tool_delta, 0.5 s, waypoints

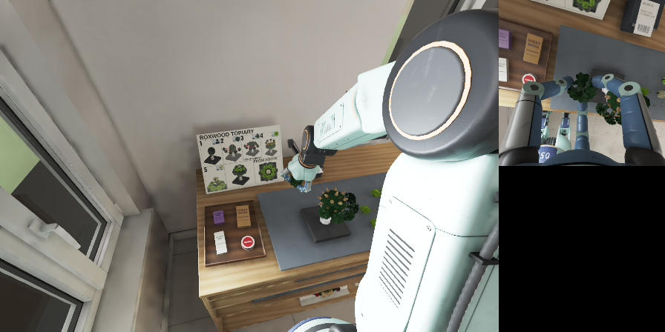R 167 522 504, -3 93 36, 99 6 -9, 33, tips 0 -23 146, 21 13 146, -21 13 146. Base. Head -20 42. Camera 1580, 0 67 74, 100 0 0

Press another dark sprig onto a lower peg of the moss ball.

R481508520494541546485t500514494i480490490m521490489 B500500500 E501500
